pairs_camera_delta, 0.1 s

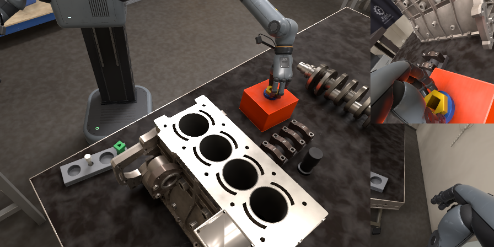R -603 -96 860, -3 63 77, 10 77 -63, 96, tips 17 -13 122, 29 106 123, 6 107 125, -18 107 121. L 337 -130 1064, -1 64 77, 0 -77 64, 38, tips 17 -19 123, 26 -74 124, 6 -74 124, -14 -43 56. Camera 1568, 3 -63 -77

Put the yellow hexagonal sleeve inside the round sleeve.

R: position x=+0 y=+0 z=+0 | L: position x=+0 y=+1 z=+1 grip=-14 thumb thumb_x=+0 thumb_y=-7 thumb_z=-2 index index_x=+0 index_y=+3 index_z=+0 middle middle_x=+0 middle_y=+4 middle_z=-1 ring ring_x=+0 ring_y=+0 ring_z=+0
